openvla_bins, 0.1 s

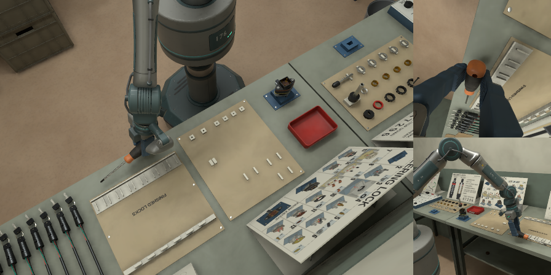R -190 41 1002, -15 55 82, 61 70 -36, 31. Camera 964, -5 -43 -90

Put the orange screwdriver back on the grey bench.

121 135 130 125 125 130 0
